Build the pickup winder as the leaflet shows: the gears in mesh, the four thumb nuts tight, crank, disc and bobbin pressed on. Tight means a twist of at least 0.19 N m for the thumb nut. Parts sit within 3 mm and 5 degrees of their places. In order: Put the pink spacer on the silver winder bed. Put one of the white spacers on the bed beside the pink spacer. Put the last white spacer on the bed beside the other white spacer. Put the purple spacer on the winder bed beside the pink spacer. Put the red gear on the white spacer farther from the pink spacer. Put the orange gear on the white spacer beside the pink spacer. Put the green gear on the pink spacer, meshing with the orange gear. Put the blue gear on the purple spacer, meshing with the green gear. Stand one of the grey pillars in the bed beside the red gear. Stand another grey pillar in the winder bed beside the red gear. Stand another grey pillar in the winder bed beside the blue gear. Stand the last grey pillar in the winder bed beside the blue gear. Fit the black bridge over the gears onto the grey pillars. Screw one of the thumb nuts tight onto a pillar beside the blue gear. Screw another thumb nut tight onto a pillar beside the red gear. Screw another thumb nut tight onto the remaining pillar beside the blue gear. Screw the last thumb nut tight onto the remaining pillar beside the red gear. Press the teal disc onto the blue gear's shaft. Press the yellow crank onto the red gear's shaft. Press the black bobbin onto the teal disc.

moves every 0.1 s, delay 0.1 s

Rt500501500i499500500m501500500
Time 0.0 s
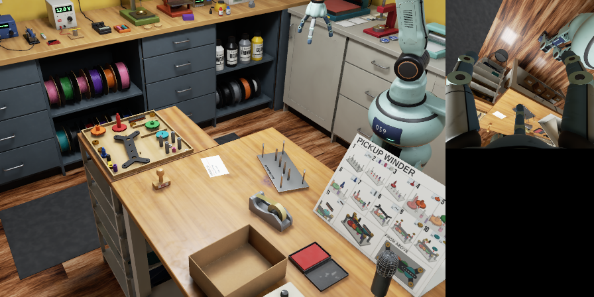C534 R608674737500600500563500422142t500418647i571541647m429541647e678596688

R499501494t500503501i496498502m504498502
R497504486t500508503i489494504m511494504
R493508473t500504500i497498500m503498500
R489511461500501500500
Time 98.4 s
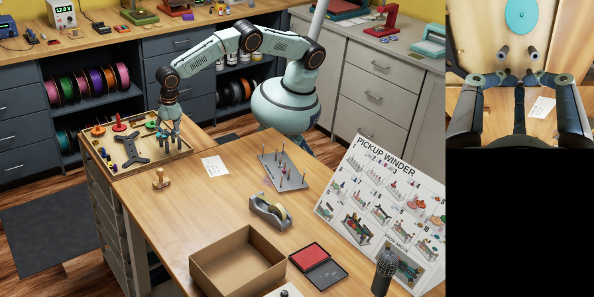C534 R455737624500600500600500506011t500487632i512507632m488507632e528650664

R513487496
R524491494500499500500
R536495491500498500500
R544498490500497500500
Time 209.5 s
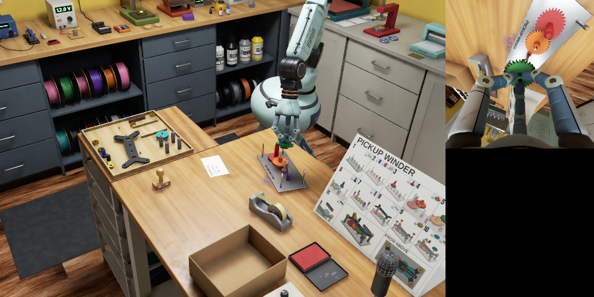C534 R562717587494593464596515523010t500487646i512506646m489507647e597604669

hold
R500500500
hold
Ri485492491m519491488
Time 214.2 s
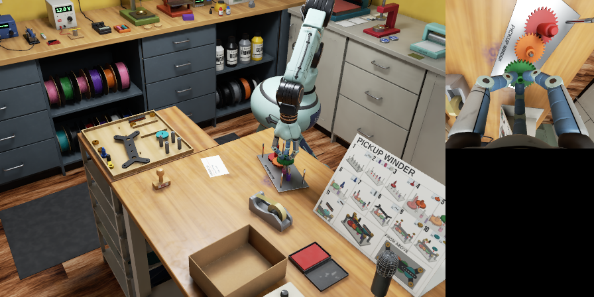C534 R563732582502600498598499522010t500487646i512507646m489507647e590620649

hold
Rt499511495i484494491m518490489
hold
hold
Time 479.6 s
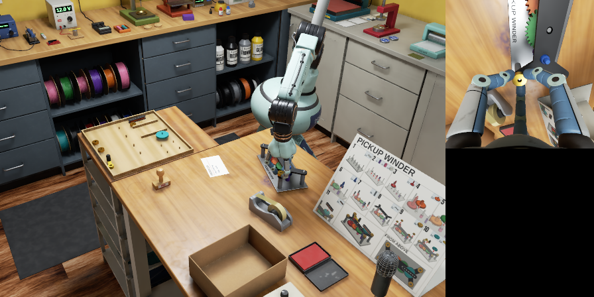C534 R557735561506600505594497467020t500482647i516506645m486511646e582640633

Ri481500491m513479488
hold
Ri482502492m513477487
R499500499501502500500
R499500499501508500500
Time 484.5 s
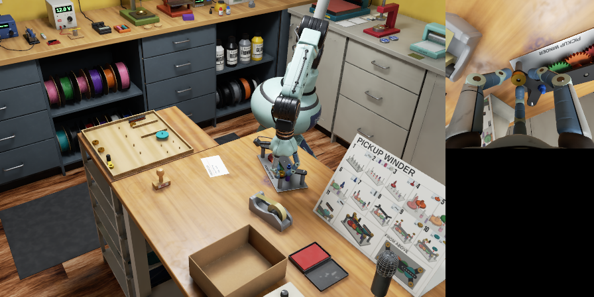C534 R557735561501600499561500579033t500476646i521513646m479513646e585635635

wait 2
Rt500509500i492495500m508495500
Rt500505499i494496498m506496498
Rt500503500i497498500m503498500
Ri498499500
R500500500t500510496i490494495m511494495
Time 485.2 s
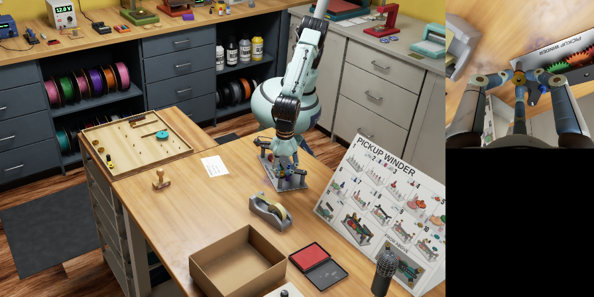C534 R557735561501600499562500579024t500479647i516510646m483510646e585635635

Rt500518492i480488488m521488488
Rt500519491i479488487m522487487
Rt500515493i484490490m517489490
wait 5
R500500500500505500500
R500500500500510500500
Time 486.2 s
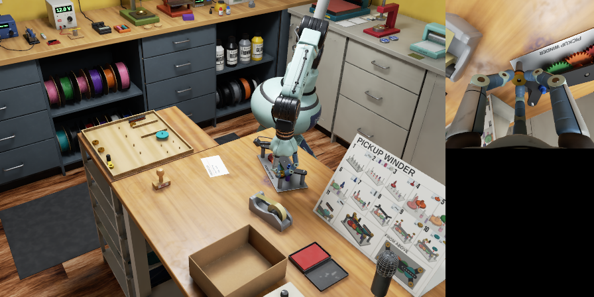C534 R557735561501600499562500578019t500481646i515508645m485509646e585635635

R500500500501511500500
R500500500501511500500t500516492i481491489m517487489
R500500500500507500500t500518491i478491487m519485487
Rt500520490i476490485m520483485
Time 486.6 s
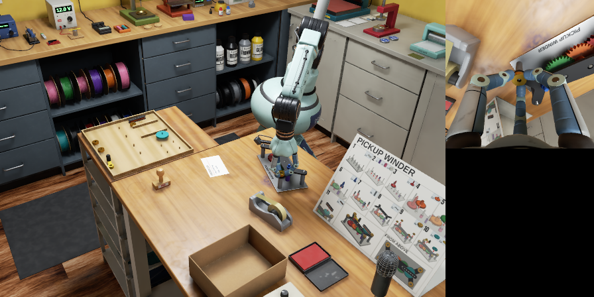C534 R557735561501600500573500569020t500481646i516507645m486511646e585636635

Rt500520489i475490484m521481484
hold
hold
R500500500500505500500
R500500500500510500500
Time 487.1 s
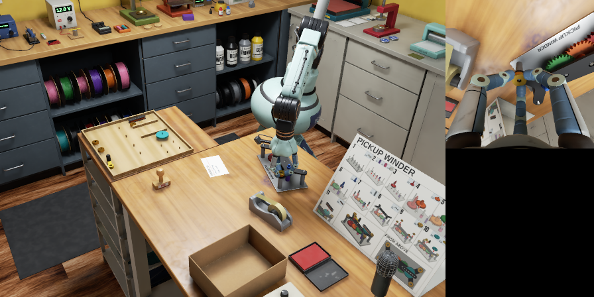C534 R557735561501600499575500567019t500482646i515507645m486511646e585636635

R501499500500512500500i474491485m521480484
R501499499500511500500
R501500499500507500500i474493485m520478483
hold
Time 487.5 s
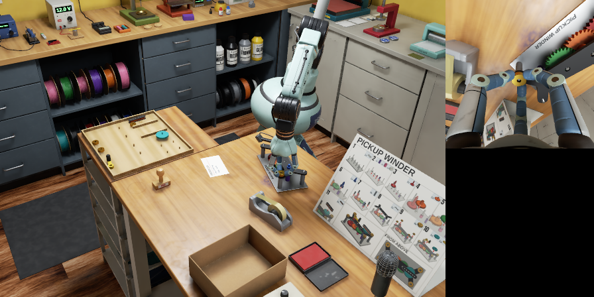C534 R557735561501600499584500554019t500482646i515506645m487512645e585635635

R500499499500501500500i473494485m518477484
hold
Ri475491485m517476484
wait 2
Rt500511495i488494493m511489493
Rt500501500i499500500m501500500
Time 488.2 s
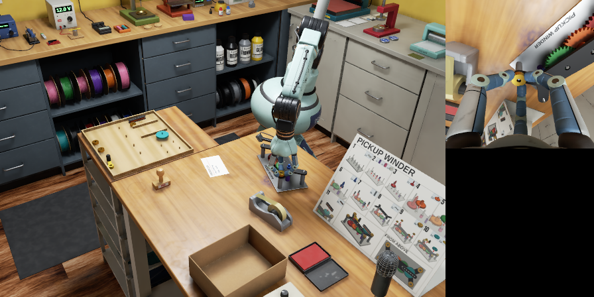C534 R557735561501600499585500553020t500481646i514510645m487513646e585635635

Rt500498500i502501500m498501500
Rt500496500i503502500m496501500
hold
hold
Rt500500499
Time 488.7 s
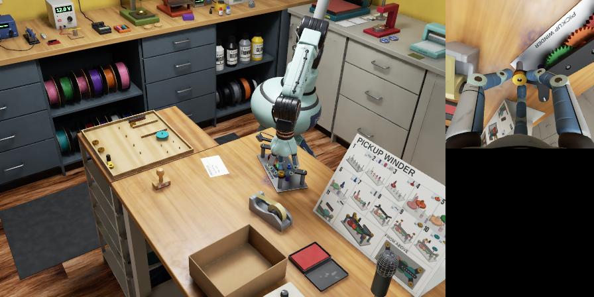C534 R557735561501600499585500553027t500477646i517512645m484514646e585635635

Rt500499500i502501500m497500500
Ri503501501m496499501
Ri503500501
Ri503500501
Rm498499500
hold
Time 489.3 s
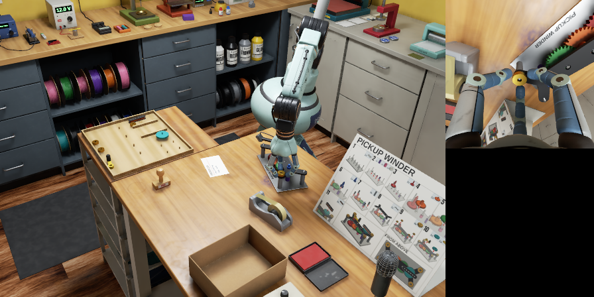C534 R557735561501600499585500553031t500476646i520512646m480513646e585635635

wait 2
R500500500500499500500
R500500500500494500500
R500500500500487500500
R500500500500479500500
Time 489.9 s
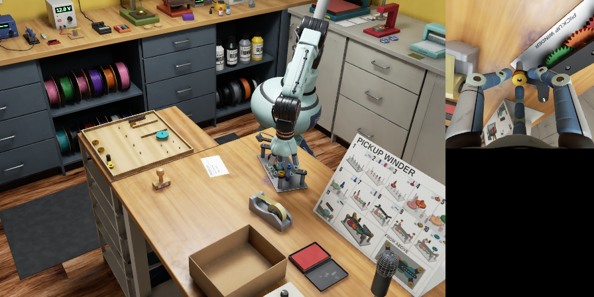C534 R557735561501600499581500558032t500476646i521512646m479512646e585636635

R500500500500474500500
R500500501500476500500
R500500501500483500500
R500500500500491500500
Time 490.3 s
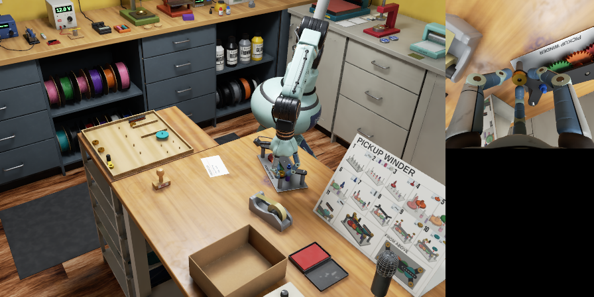C534 R557735561501600500560500580032t500476646i521512646m479512646e585636635

hold
hold
Rt500505500i495497500m505498500
Ri497498500m504498500
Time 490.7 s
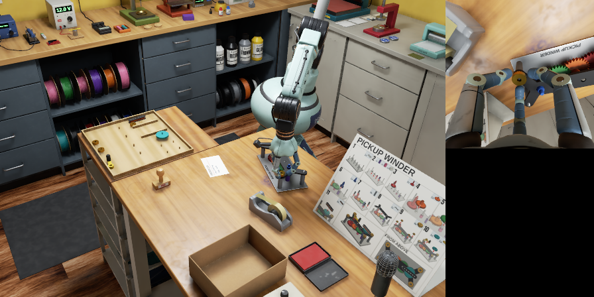C534 R557735561501600500553500585032t500476646i521512646m479512646e585636635

Rt500506498i491495496m509495496
Rt500514493i481489489m519489489
Rt500522488i473484481m527485482
Rt500522487i473484481m527485481
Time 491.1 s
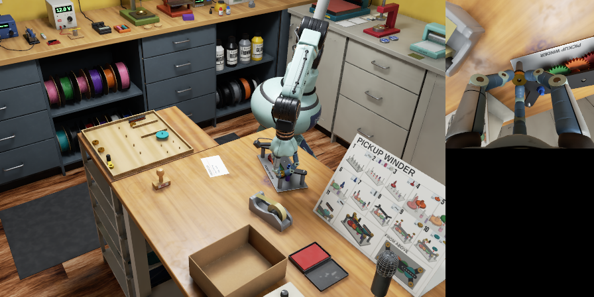C534 R557735561501600500553500585019t500482645i515509645m485509644e585636635

Rt500522488m526485482
Ri474485482
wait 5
R500498501
hold
hold
R500498500500508500500
R500498500500515500500
R500498500500518500500
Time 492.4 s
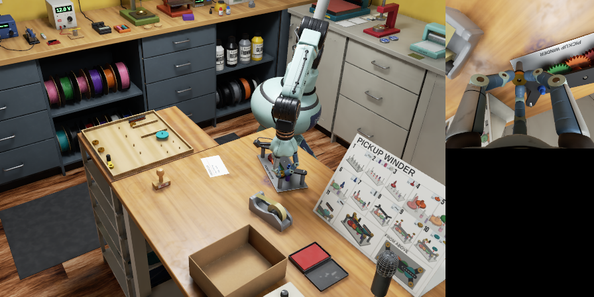C534 R557735561501600500562500578019t500482645i515507645m486510644e585636635

R500498501500519500500
R500499501500519500500i472487481m523482483
R499499501500518500500
R499499501500511500500i470491481m519479484
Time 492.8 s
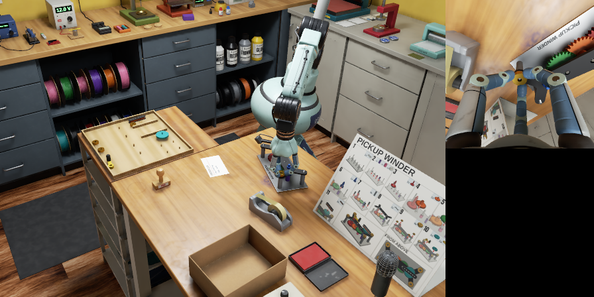C534 R557735561501600499579500561019t500482645i517504645m489512644e585636635

R500499501500504500500m520477482
R500499500t500519490i474495485m518477484
Rt500522488i471494482m520476481
Rm520475481
Ri471495482
R500499500500501500500m520474480
